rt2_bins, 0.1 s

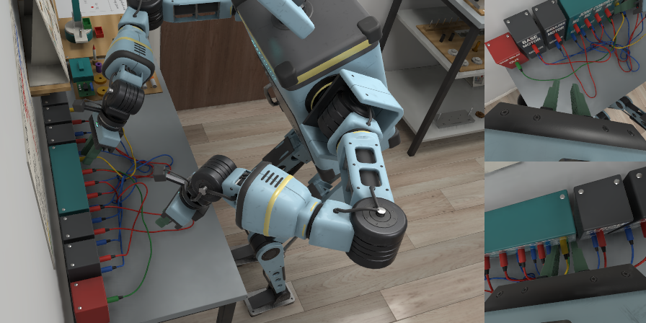R 612 -19 86, 51 1 -86, 0 -100 -1, 23. L 483 285 176, 37 -32 -87, -67 -75 -1, 23. Base. Camera 668 963 1110, -32 -62 -72, -94 33 13

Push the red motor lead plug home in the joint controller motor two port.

0 124 128 134 128 128 128 201 128 128 128 128 128 128 202 128 128 128
